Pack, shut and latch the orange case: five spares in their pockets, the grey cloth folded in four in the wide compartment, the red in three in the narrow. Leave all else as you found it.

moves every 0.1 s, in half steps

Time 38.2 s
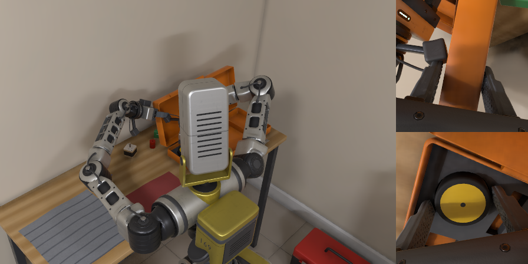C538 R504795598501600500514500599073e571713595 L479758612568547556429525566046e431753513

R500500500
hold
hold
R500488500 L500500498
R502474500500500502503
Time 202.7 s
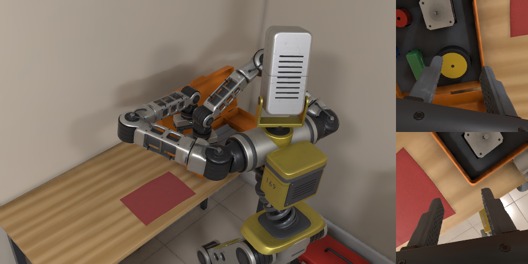C538 R516776563498600507593499538048e568686597 L505775589500600499407500463048e458717535

L500502500
hold
hold
Re500516516
Re498530529
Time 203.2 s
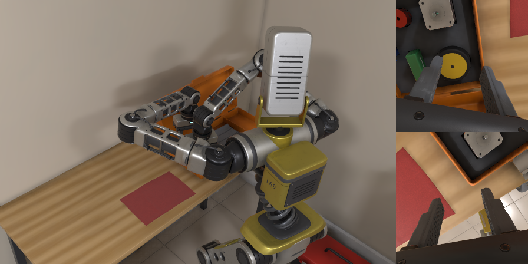C538 R516776563498600508593499538048e568688598 L505776589500600499407500463048e458717535

Re499538533
Re498532525
hold
hold
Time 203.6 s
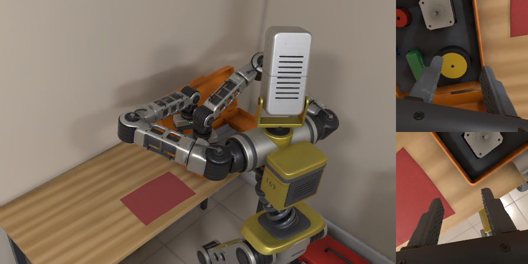C538 R516776564498600507593499538048e568694603 L505775589500600499407500463048e458717535

hold
B500500502
B500500510
B500500525
R498500498 B500500541
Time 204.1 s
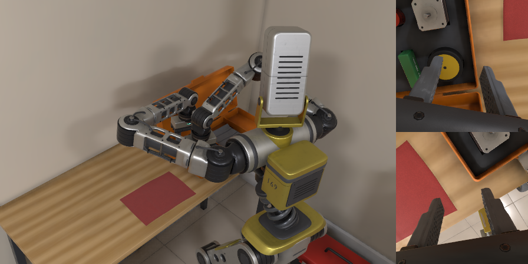C538 R514776560497600507591499542048e565694603 L502775585500600499409500458048e458717530

L498500498 B500500554
B500500564
L500500498 B500500569
B500500570
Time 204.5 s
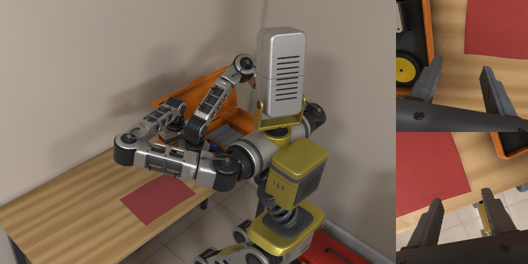C538 R508776546496600507581499559048e551694598 L491775568501600499419500441048e459717507

B500500567
B500500561
B500500550
B500500537
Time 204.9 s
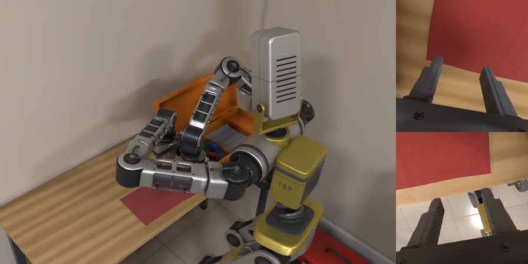C538 R506776533495600506569499572048e538694591 L485775552501600499430500428048e464717485

B500500522
L500500502
R500500502
hold
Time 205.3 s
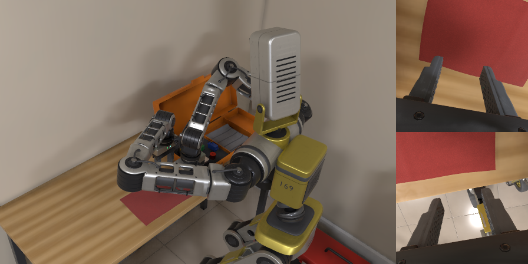C538 R505776532495600506567499574048e535694590 L485775550501600499432500427048e466717481

hold
hold
R494506501 L496508503
R488512504 L493516507500498500500
R482522505498504500500 L489524510500502498500
